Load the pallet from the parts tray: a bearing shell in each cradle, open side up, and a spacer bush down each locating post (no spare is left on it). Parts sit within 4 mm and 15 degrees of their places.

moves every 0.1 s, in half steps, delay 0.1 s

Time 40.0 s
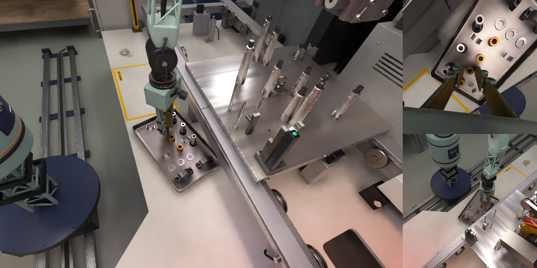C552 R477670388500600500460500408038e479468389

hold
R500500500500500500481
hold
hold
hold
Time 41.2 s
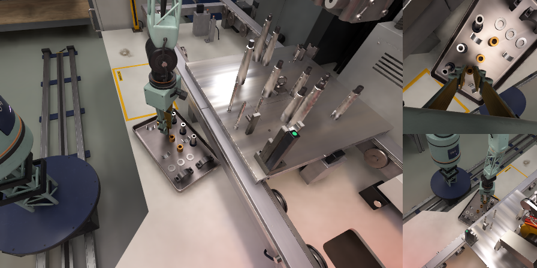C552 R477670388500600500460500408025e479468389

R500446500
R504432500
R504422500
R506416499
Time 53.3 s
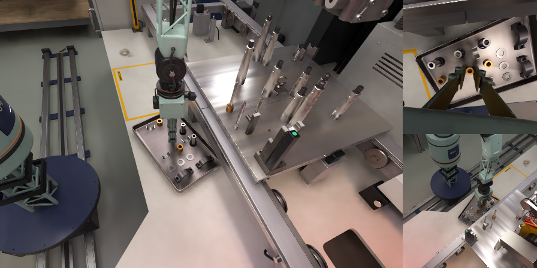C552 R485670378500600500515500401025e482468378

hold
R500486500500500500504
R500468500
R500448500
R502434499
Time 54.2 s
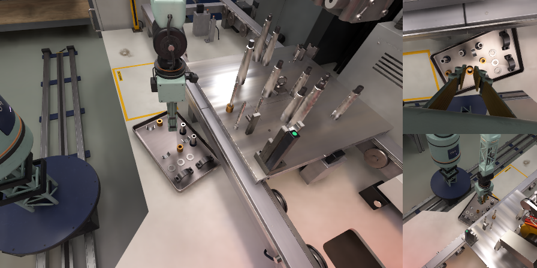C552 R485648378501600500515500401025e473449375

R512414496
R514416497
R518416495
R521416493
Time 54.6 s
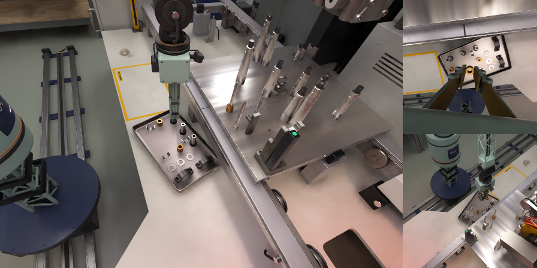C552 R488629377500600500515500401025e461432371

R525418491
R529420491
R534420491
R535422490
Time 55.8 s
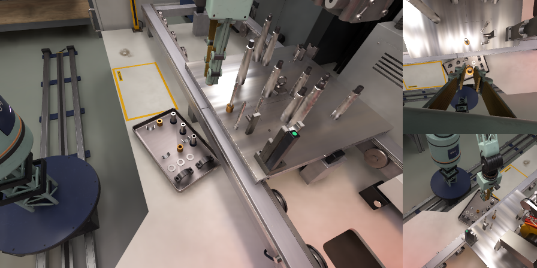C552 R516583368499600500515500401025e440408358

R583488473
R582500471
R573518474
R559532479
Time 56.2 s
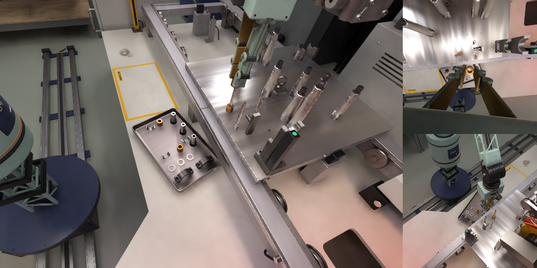C552 R534580362498600500515501401025e447414355

R541538487
R523532492
R508520498
hold
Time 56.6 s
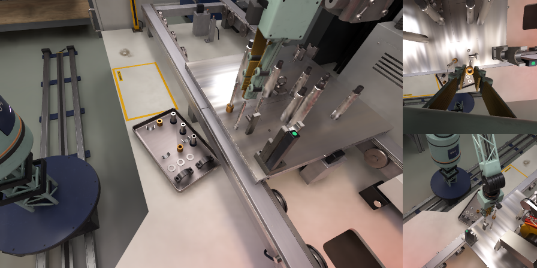C552 R541587360499600500515500401025e455422353

hold
hold
R499506498
R501510497
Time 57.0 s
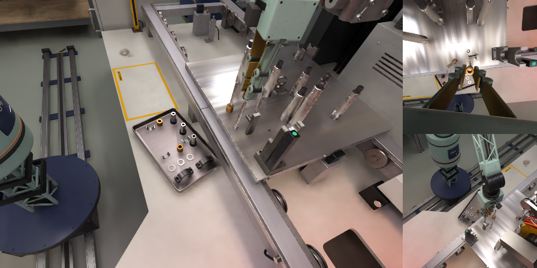C552 R541587360500600500515500401025e455422353

R502518499
R500522500
R498524501
R498522501
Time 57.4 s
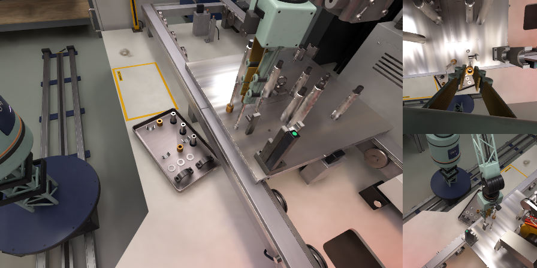C552 R541591359499600500515500401025e457424353

R500518500
R500512500
R500504500
R500500500
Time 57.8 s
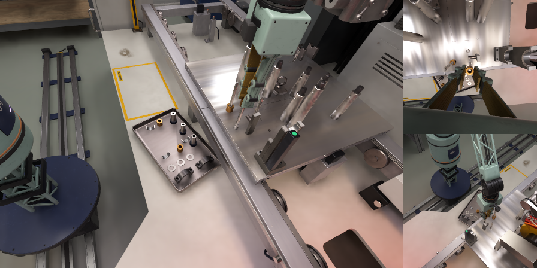C552 R541595359500600500515500401025e459426353

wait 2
R500506500
R500514500
R502526499
R502532499
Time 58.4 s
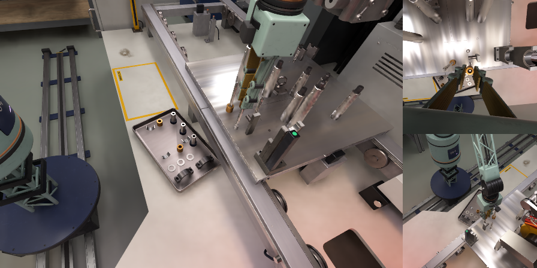C552 R541597359500600500515500401025e460427354

R500538500
R498542501
R500542500
R500542500
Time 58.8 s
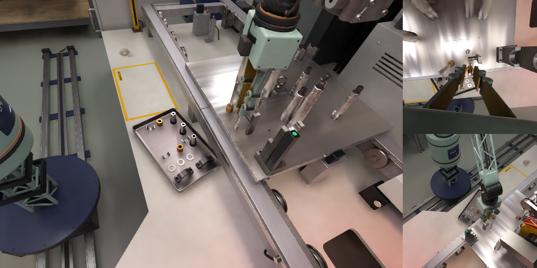C552 R541605359499600500515500401025e464432354

R499542498
R500542500
R500540500
R500534500
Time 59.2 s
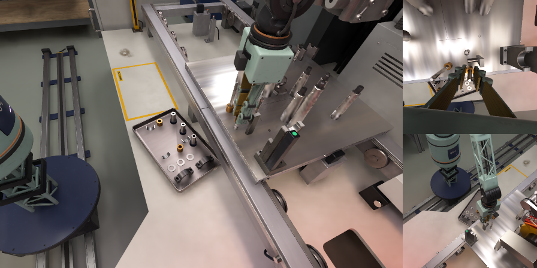C552 R541614359499600500515500401025e468437354

R500524500
R500516500
R500510500
hold
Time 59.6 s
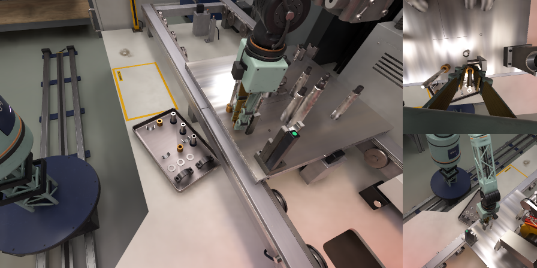C552 R541620359500600500515500401025e471441354

hold
hold
R500500500500500500514
R500500500500500500509
hold
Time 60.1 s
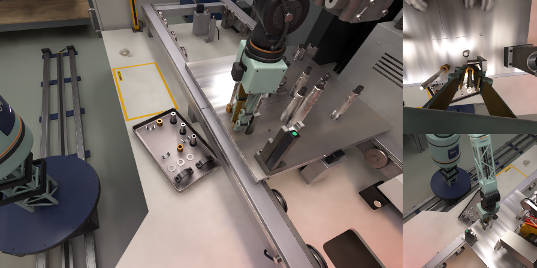C552 R541621359500600500515500401025e471441354

hold
hold
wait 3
R486494499
R470488496
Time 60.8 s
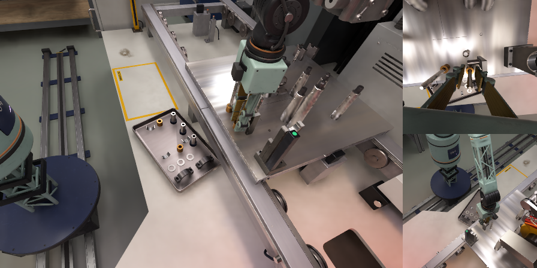C552 R541621359500600500515500401034e471441354

R453480493
R440478494
R427476496500494500500
R420478500501486502503
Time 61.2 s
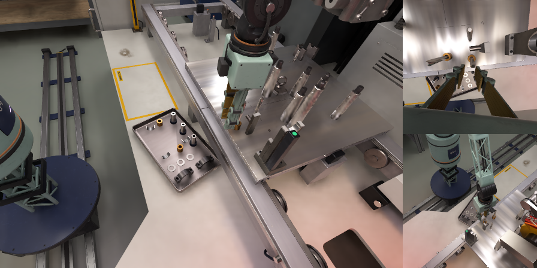C552 R530616358501600500515500401034e466434354

R416488505499478503500
R419498510499474503500
R420514516500472504500
R425526520500470504500
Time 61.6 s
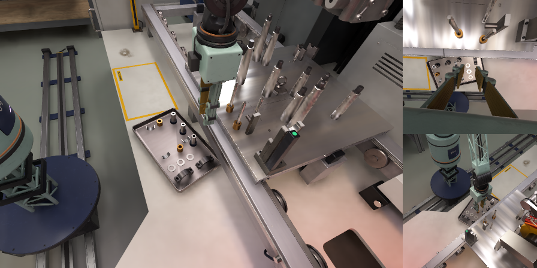C552 R512614359502600500532499405037e458425354

R435546524500470504500
R448560521500470504500
R460574515500476504500
R470578512499484503500
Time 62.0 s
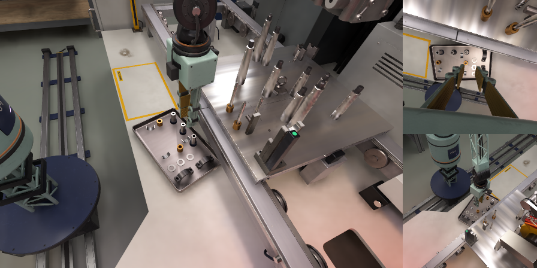C552 R499625364501600500552500415037e460428359

R480582509
R486582508
R491584505
R495584503502500499500
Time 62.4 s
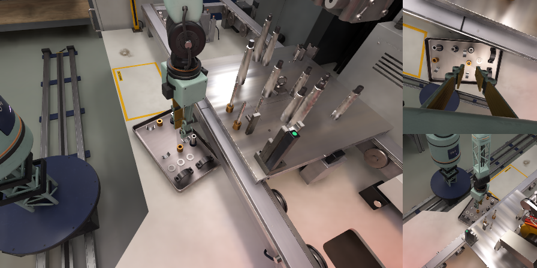C552 R495644365499600500556500417037e470442362

R496578502
R497568499
R500552500
R500538500
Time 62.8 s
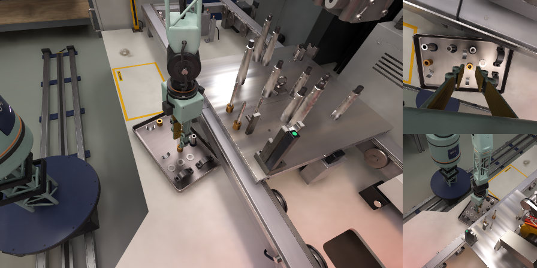C552 R494660366499600500556501417037e479457364

R498518501
hold
hold
hold
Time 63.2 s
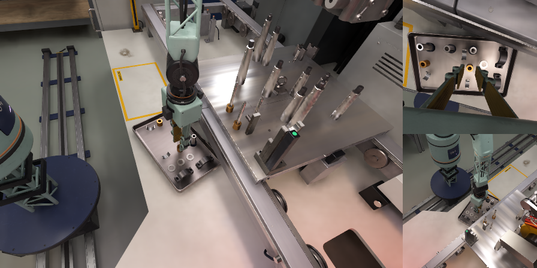C552 R494663366500600500556500417037e482462364

R501506502
R501514502
R500524500
R499528498
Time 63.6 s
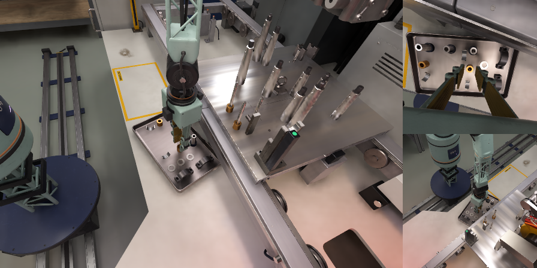C552 R494666366500600500556500417037e482463364

R500524500
R500516500
R500508500
hold
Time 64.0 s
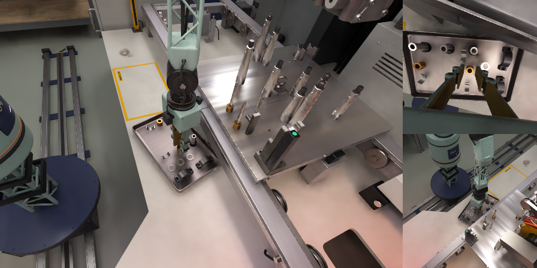C552 R494670366500600500556500417037e484468365

hold
R500500500500500500482
hold
hold
hold
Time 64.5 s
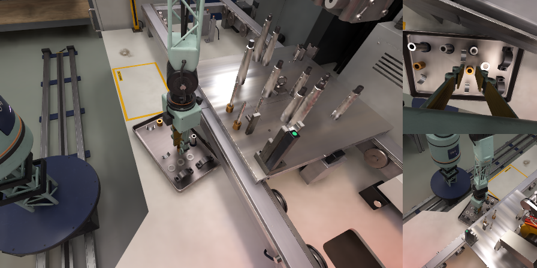C552 R494670366500600500556500417036e485468365

hold
hold
R500500500500500500493
R500500500500500500504
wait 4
R500484500
R500466500
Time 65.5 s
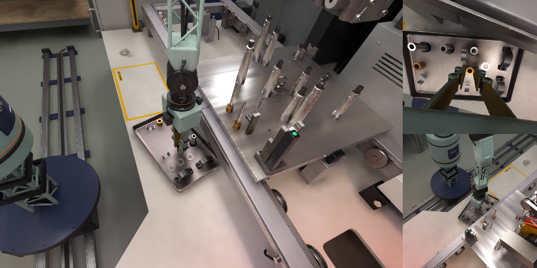C552 R494670366500600500556500417025e485468365

R500446500
R503436501
R503422501
R506414499
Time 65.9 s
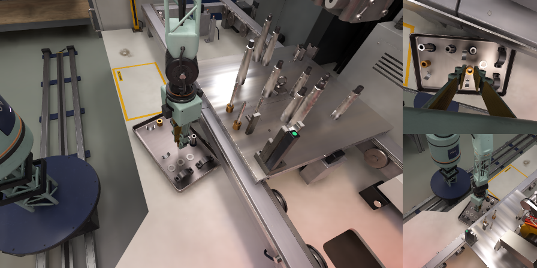C552 R494660366500600500556500417025e480458364

R509412500
R512414501
R513412500
R515410499
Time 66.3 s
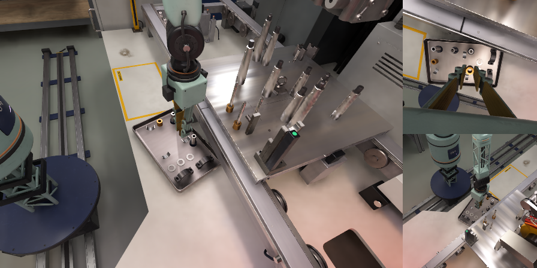C552 R496641366500600500556500417025e470441362

R518414499
R522418499
R527420499
R530418500500498500500
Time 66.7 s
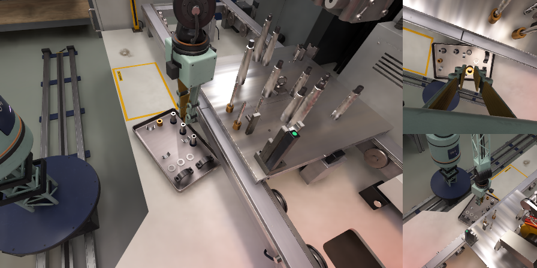C552 R500622366500600500556500417025e459427360

R535420502
R541422500
R546426500
R550428500
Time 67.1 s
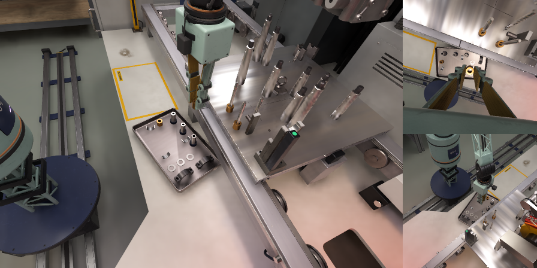C552 R507604366500600500557500418025e449417359

R556432499
R561438499500498500500
R568446500
R577454499
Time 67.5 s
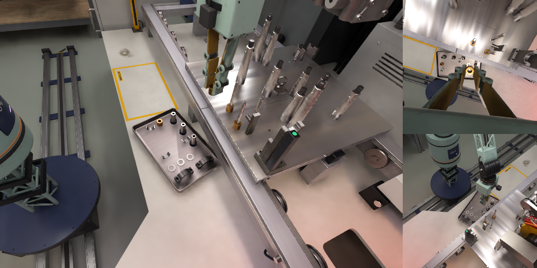C552 R518589366500600500558500418025e445412357

R581464499
R586474499
R589488497
R588502498
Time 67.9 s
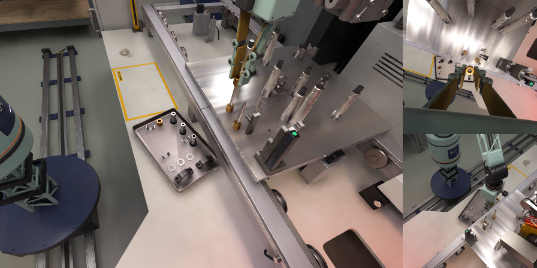C552 R536580366499600500558501418025e449416356

R579520498
R563532498
R541536500
R523534501
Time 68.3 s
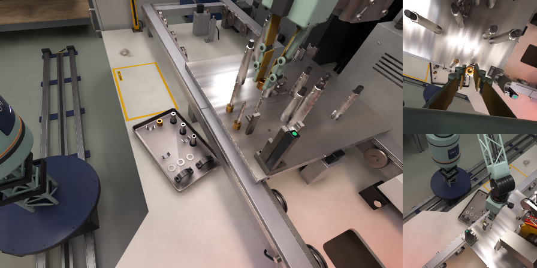C552 R552583365498600500558501418025e460427356

R510522501
hold
hold
R499504498
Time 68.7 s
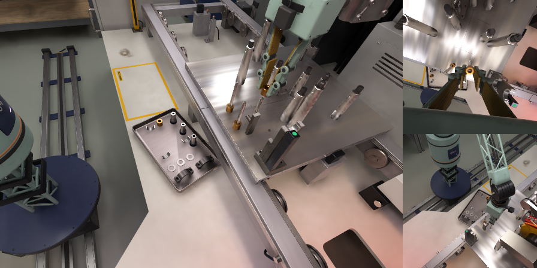C552 R555587366500600500558500418025e462430356

R499512498
R499518498
R499520498
R499522498
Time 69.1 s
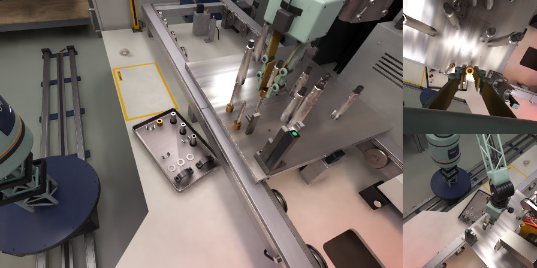C552 R555589365500600500558500418025e463431356

R500522500
R501518502
R500512500
hold
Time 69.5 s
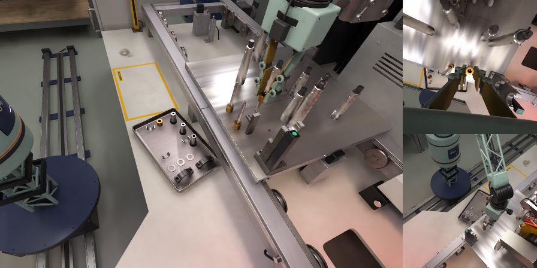C552 R555594365500600500558500418025e465434356

R500500500
hold
hold
R500508500
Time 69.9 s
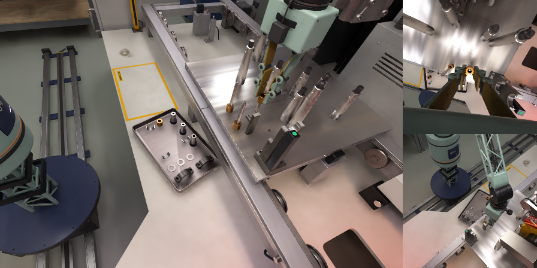C552 R555595365500600500558500418025e465434356

R500516500
R500526500
R500530500
R500538500
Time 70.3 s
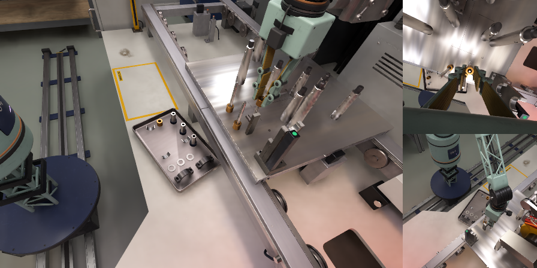C552 R555599365500600500558500418025e467436357

R500542500
R500544500
R500542500
R500544500
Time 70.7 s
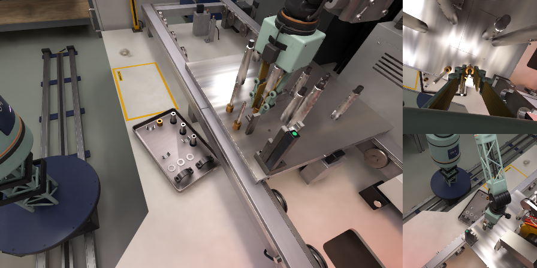C552 R555608365500600500558500418025e470441357

R500540500
R500538500
R500536500
R500526500
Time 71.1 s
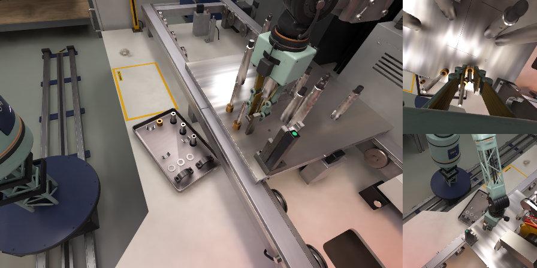C552 R555617365500600500558500418025e474446357

R500518500
hold
hold
hold
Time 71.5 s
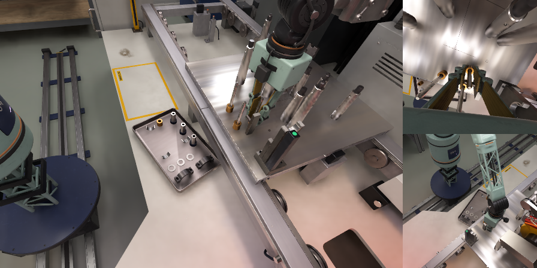C552 R555620365500600500558500418025e475449357

hold
R498502501500500500514
R498500501500500500509
R500500500
hold
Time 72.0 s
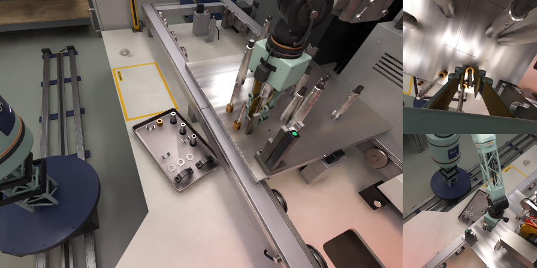C552 R555620365500600500558500418029e475449358

hold
hold
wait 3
R500490500
R500478500
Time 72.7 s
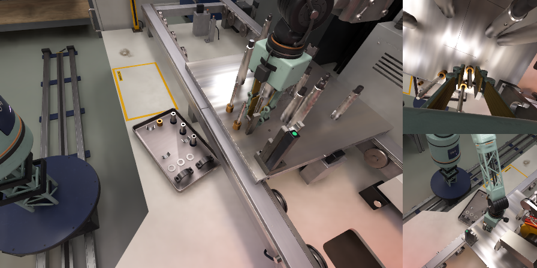C552 R555620365500600500558500418034e475449357

R500462500
R500454500
R500444500
R500442500
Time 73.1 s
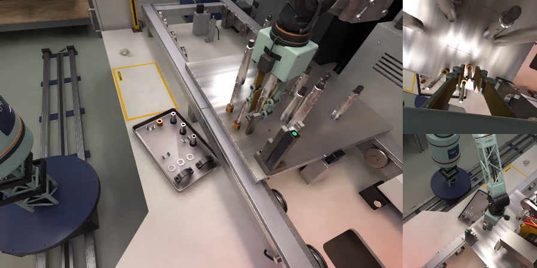C552 R555612365501600500558500418034e472444357

R500440500
R500440500
R500438500
R498438501
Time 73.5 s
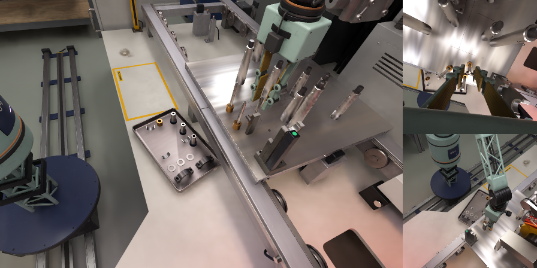C552 R555598365501600500558500418034e467436357

R497440499
R496440500499500503519
R489440497
R485442492501500502540
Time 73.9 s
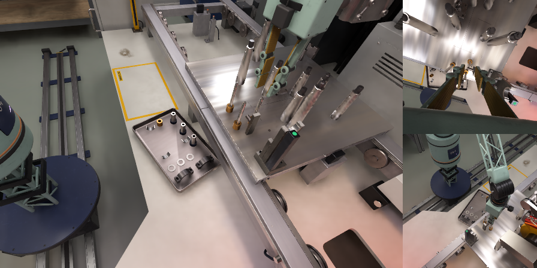C552 R554585365500600500558500418036e461429356

R475446488501500502540
R470450487501500502540
R463456486499500503540
R458460482498500501540
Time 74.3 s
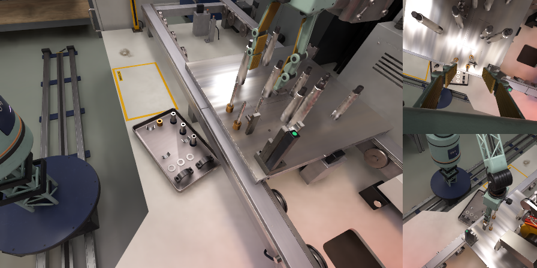C552 R548573363501600500558500418092e454420354

R453466480499500503540
R450470479499500503540
R453478480499500503540
R456484483499500503534
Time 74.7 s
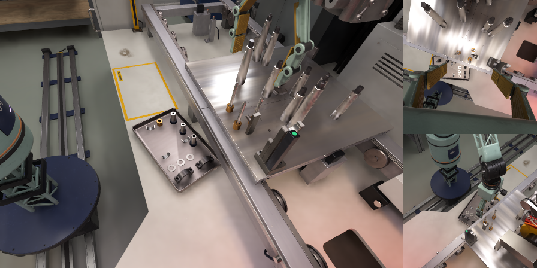C552 R538566358501600500558499418149e444411352

R466490487
R476492490
R488496495
hold
